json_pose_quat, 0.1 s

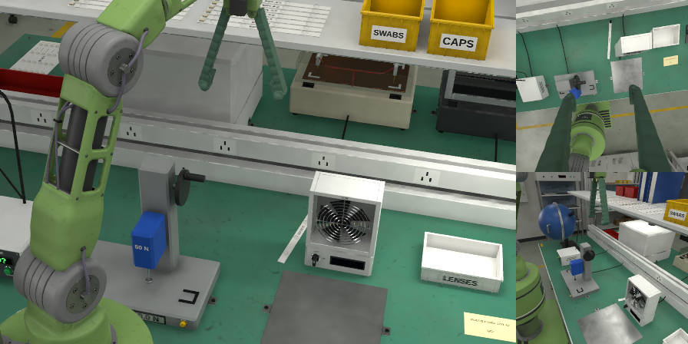R 545 -217 1417, 1 0 -100, -1 -100 0, 140. Camera -844 -570 2210, 80 18 -58, 24 -97 2
{"arm": {"position": [0.545, -0.217, 1.417], "rotation": [0.001, 1.000, -0.003, 0.003], "gripper": 0.140}}

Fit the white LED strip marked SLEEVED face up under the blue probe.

{"arm": {"position": [0.559, -0.223, 1.376], "rotation": [0.002, 1.000, -0.012, 0.017], "gripper": 0.100}}
